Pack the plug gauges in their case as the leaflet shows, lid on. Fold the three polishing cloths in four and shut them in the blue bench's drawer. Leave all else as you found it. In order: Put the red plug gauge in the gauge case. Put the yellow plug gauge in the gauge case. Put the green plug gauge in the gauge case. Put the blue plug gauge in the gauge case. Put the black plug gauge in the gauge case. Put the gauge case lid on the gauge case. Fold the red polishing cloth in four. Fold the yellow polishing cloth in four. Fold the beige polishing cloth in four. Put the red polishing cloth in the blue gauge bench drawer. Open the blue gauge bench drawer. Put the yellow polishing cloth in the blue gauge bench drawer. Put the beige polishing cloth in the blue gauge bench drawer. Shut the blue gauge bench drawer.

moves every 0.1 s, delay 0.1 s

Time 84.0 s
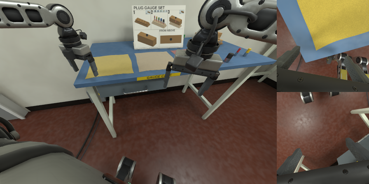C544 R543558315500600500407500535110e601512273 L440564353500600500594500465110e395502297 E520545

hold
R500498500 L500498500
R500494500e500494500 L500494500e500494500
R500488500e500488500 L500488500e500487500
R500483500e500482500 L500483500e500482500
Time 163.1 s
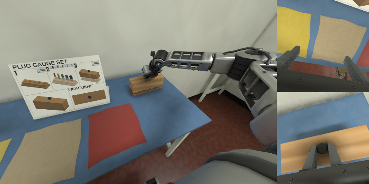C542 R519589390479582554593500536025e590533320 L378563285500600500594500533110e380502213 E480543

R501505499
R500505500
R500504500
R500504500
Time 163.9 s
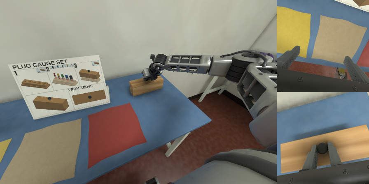C542 R520594389479582554593500536025e589535320 L378563285500600500594500533110e380502213 E480543

R501505499
R501507499
R500500500500500500500
hold
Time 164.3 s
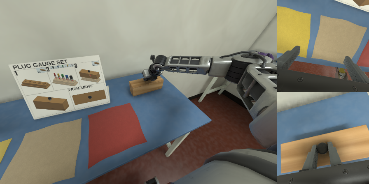C542 R519594390479581555593500536025e590536320 L378563285500600500594500533110e380502213 E480543

hold
hold
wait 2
R501500500499500499500
R501502499
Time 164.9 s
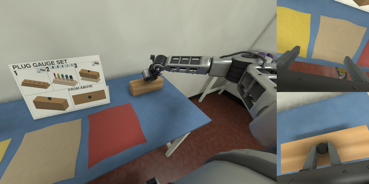C542 R519594390479581554593500536025e590536320 L378563285500600500594500533110e380502213 E480543

R501504499
R501506499
R501507499
R501508499
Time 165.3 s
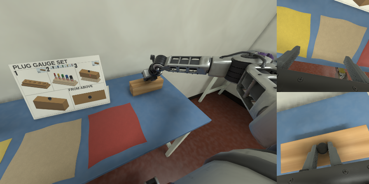C542 R519594390479581555593500536025e589536320 L378563285500600500594500533110e380502213 E480543

R501509499
hold
hold
R500500501500500500500
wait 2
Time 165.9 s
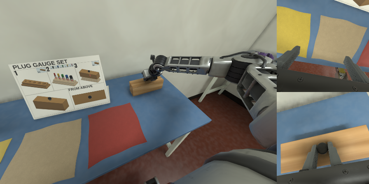C542 R519594390479581555593500536025e590536320 L378563285500600500594500533110e380502213 E480543

hold
R500499500
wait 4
R500500500500500500525
hold
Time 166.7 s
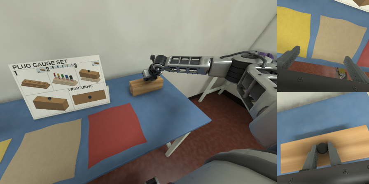C542 R519594390479581555593500536026e590536320 L378563285500600500594500533110e380502213 E480543

hold
hold
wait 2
R501499497499500500500
R502495494
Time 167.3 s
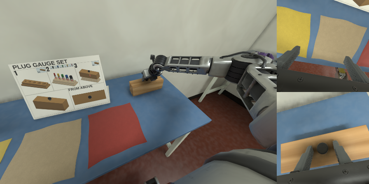C542 R519594390479581555593500536050e590536320 L378563285500600500594500533110e380502213 E480543

R503483491
R502475488499499499500
R499477485498495497500
R496485482498491496500
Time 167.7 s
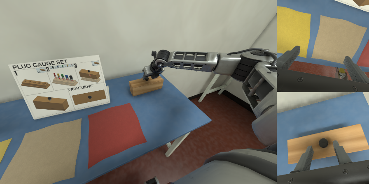C542 R520586385479582553593500538050e592534318 L378563285500600500594500533110e380502213 E480543

R494494479498488495500
R492499478497486494500
R491502478497485494500
R490502478497485494500
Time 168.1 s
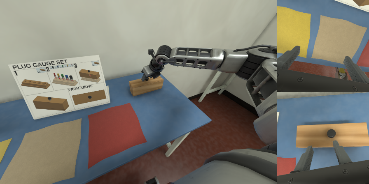C542 R517583376476586546583494555050e594531317 L378563285500600500594500533110e380502213 E480543

R491501478497485494500
R490501478497485494500
R490501478497485494500
R491502479497485494500e494494503 Le500500501
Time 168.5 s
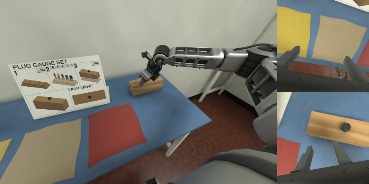C542 R513584366475590536568490573050e593530318 L378563285500600500594500533110e380502213 E480543

R491502479497485494500
R492501479497485494500
R492501478497485493500
R491501477497485493500
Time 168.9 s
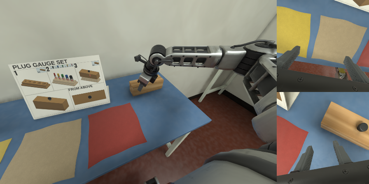C542 R509585358476593527550488586050e591528319 L378563285500600500594500533110e380502213 E480543

R491502477497485494500
R492502478497485494500
R492502478497485494500
R491502477497485494500
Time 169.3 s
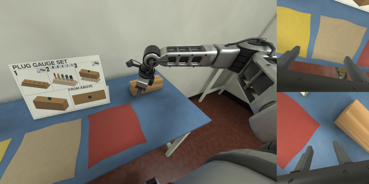C542 R505585347480597517525488596050e586527321 L378563285500600500594500533110e380502213 E480543

R491501477497485494500
R492501478497485494500
R493501479497485494500
R493501479497486494500
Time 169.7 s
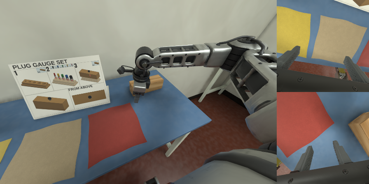C542 R501586337487599508501492600050e581527324 L378563285500600500594500533110e380502213 E480543

R492501479497486494500
R492501479497485494500
R492500480497486494500
R493500482497487494500e481495504
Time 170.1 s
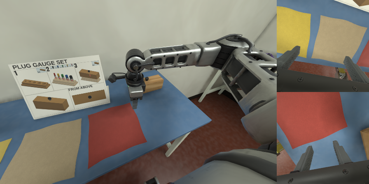C542 R497586327495600502478497597050e573526326 L378563285500600500594500533110e380502213 E480543

R495500487498490496500e484494502
R496501491499494498500e490497501
R498501495499497499500e496502501
Re497499500
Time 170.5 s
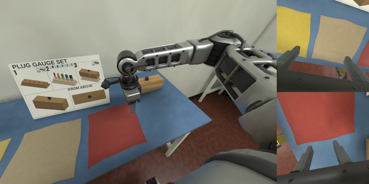C542 R495586322500600499465501594050e567524327 L378562285500600500594500533110e380502213 E480543

hold
hold
hold
hold
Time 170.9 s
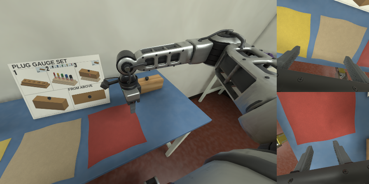C542 R495586322501600498465502594050e566523327 L378562285500600500594500533110e380502213 E480543

hold
L499501499
L498501497
L496502494501499499500e499502493
L495504492501498498500e499504490
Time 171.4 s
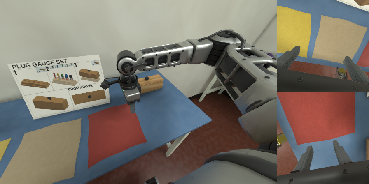C542 R495586322500600498465502594050e566523327 L377562284500600500594500533110e380503212 E480543

L494505490501498498500e499506488
L494506489501499498500e498510487
L495508489502499497500e498513486
L496511488502499496500e498516486
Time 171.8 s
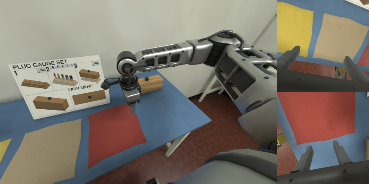C542 R495587322500600498465502594050e566524327 L375566279504600502593496535110e379506207 E480543

L498514488502500495500e498518485
L501516490502500495500e498520486
L504518493503501494500e498523489
L508520495503503493500e498526491
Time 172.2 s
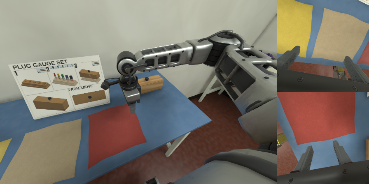C542 R495587322500600498465502594050e566524328 L374572275511599506593487536110e378515200 E480543

L513521499503505492500e498528494
L518522504504506492500e497530498
L523522508504508492500e497532502
Re500503500 L528520513505510492500e498531508
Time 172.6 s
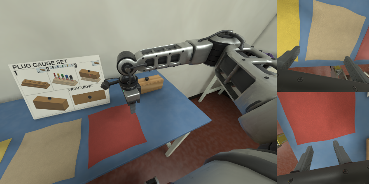C542 R495587322500600498465502594050e566524328 L381582275524596510593474527110e378527198 E480543

L533519517505512493500e498530514
L537516521505515493500e499531518
L540512524506517494500e499526524
L543509525506518496500e499521528
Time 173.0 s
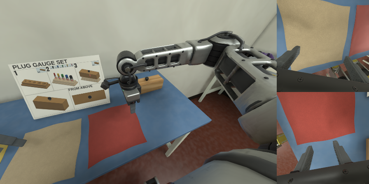C542 R495587322500600499465501594050e567525328 L396590283537592511592462505110e377541204 E480543

L545504526506519497500e500519533
L546501525506521498500e501513536
L545499523506522500500e502508538
L544496520506522502500e503503539
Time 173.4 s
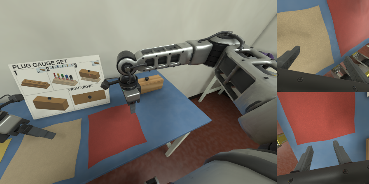C542 R495586322500600499465502594050e567524328 L417591294543590506587460473110e377549218 E480543

L542495517506522504500e504498538
L539494515506521506500e506494539
L535494512505521507500e506489537
L530494509505520508500e508485536
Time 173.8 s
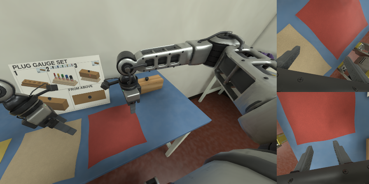C542 R495587322500600499465502594050e566524328 L435589301538593500575470442110e380549236 E480543

L525494507505519509500e508484531
L521495505504518509500e509481529
L517496504503516510500e509480526
L513496503503514510500e510478524
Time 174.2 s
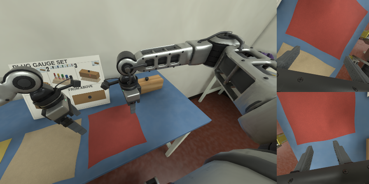C542 R495587322500600499465502594050e566524328 L445587303526597497560482422110e383542251 E480543

L510497502503513509500e509480519
L507497501502512509500e509483516
L504497501502509508500e509484514
L502499501502507507500e508484510
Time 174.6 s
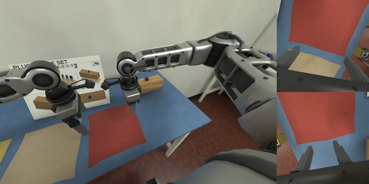C542 R495587322500600499465502594050e567525328 L450586304509600498543495410110e388534260 E480543

L501499501501506506500
L501498501501505504500
L500499500501503503500e504494504
L500500500
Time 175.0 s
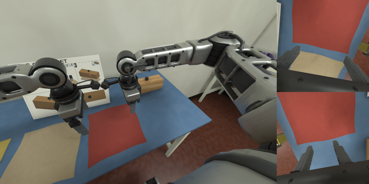C542 R495586322500600498465502594050e567524328 L450584305501600500536500407110e390528264 E480543

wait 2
L500500500
R500500500
E508505
E531518
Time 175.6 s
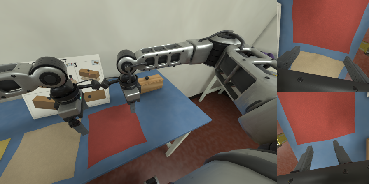C542 R495586322500600498465502594050e567524327 L450584305500600500535500406110e391526264 E480543

E558534
E574543
E568539
hold
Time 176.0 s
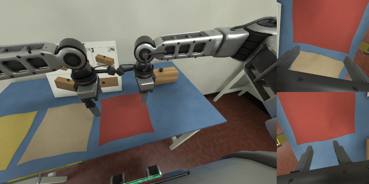C549 R512584323500600498484502599050e584522315 L465582315500600500516500401110e399524287 E491550

hold
hold
hold
hold
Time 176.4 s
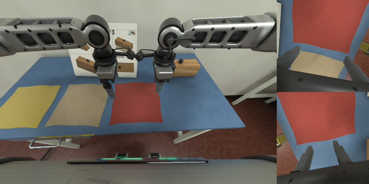C553 R525583322500600498499502600050e595521303 L477581321500600500502500400110e408523303 E500554

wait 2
R500504500 L500505500500500500495
R500510501 L500511500500500500483
R499518501 L500518500
R499524500 L500524501500500500487
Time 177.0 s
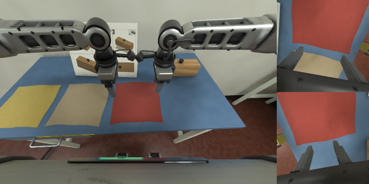C553 R525585322500600498499502600050e595522303 L478583321500600500502500400093e408524303 E500554

R500526500501500500500 L499529500
R501527500 L499531500500500500487
R500528501 L500531500
R500529501 L500530499500500500488e502513500
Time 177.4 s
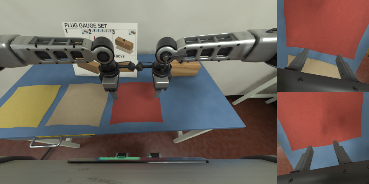C553 R525596322500600499499501600050e594528304 L477595321500600500502500400067e408530303 E500554

R500527501 L499529499e503511500
R500525500501499500500 L499526500500500500495
R499520500 L500520500
R500513500 L501512501500500499500
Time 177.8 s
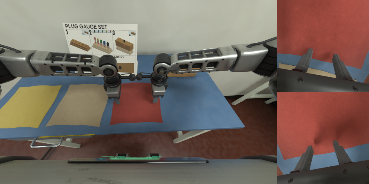C553 R525609322500600499498501600050e592535304 L477609321500600500502500400050e410537303 E500554

R500506500 L500506500
hold
hold
hold
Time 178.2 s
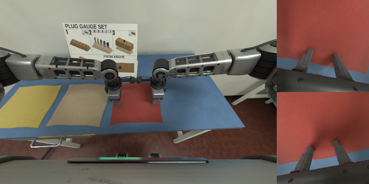C553 R525613322500600500498500600050e592536304 L477613321500600500501500400050e410539303 E500554

R500500500 L501500500
R500502500 L501502500
R500503500 L500503500
R500503500 L500503500
R500503500 L500503500
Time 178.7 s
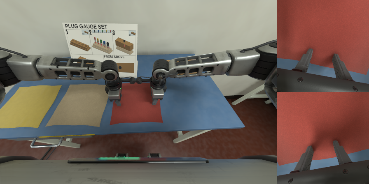C553 R525613322500600500498500600050e592537304 L477613321500600500502500400050e410539303 E500554

R500504500 L500504500
R500504500500500500494 L500504500500500500494
R500503500
hold
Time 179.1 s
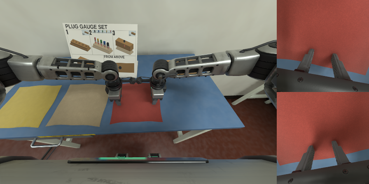C553 R525614323500600500498500600045e591537305 L477614322500600500502500400044e410540303 E500554

L499503500499500500497
hold
hold
hold
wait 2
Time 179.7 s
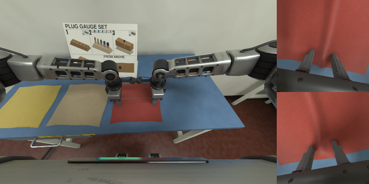C553 R525614323500600500498500600044e591537304 L477614321500600500501500400041e410540303 E500554

L500503500500500500505
hold
L499504499499500500497
hold
L499503499
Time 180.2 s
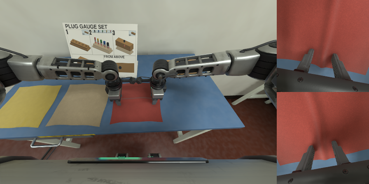C553 R525614323500600500498500600044e591537304 L477614322500600500501500400045e410540303 E500554

hold
hold
hold
L500504500
hold
hold
L499503499
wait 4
L500504500
hold
hold
L499503499
R500504500
hold
R500503500
L500504500
hold
hold
hold
L499503499
hold
hold
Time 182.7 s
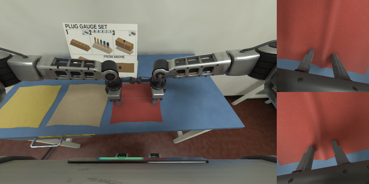C553 R525614323500600500498500600044e591537305 L477614321500600500501500400044e410540303 E500554

hold
L500504500
hold
hold
R500504500
L499503499
R500503500
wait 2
L500504500
hold
R500503500500500500493 L499503500500500500494
hold
R500504500
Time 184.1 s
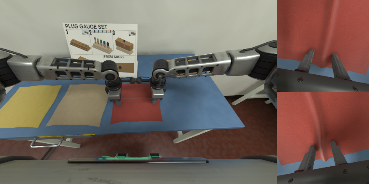C553 R525614322500600500498500600037e591537304 L477614321501600500501500400043e410540303 E500554

L500504500
R500503500
hold
R500503501500500500494 L499503499499500500494
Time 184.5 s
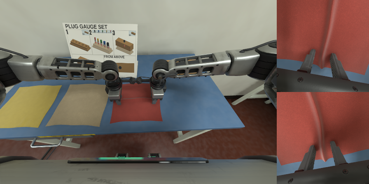C553 R525614323500600500498500600037e591537305 L477614322500600500501500400038e410540303 E500554

hold
L500503500500500500497
L500503500500499500490
hold
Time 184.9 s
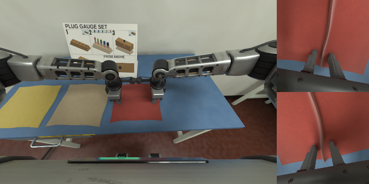C553 R525614323500600500498500600031e591537305 L477614321500600500501500400022e410540303 E500554

L499504500499500500509
hold
R501504500
L499503499
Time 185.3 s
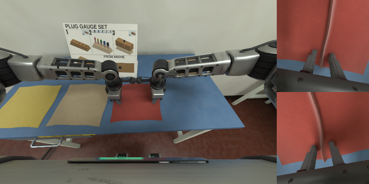C553 R525614323500600500498500600031e591537305 L477614322501600500502500400031e410540303 E500554

R500503500
hold
L500504500
R501503500500500500494 L500504500500500500494
hold
R500504500500501499497 L499503499
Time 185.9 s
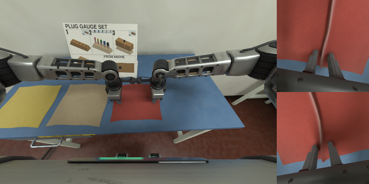C553 R525614323500600500498500600026e591537304 L477614322501600500502500400025e410540303 E500554

hold
R501503500500500500496 L499503500499500500494
L499504500
hold
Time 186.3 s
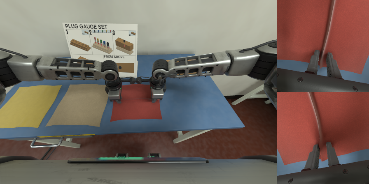C553 R525614323500600500498500600019e591537305 L477614321501600500501500400019e410540303 E500554

hold
R501504500499500500494 L499503500500500501493
hold
R501503500500500500497 L500504499
hold
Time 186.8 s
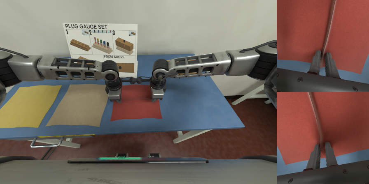C553 R525614323500600500498500600014e591537304 L477614322500600500501500400013e410540303 E500554

R500504500500500499497 L499503499499500500495
hold
R501503500
L500504500
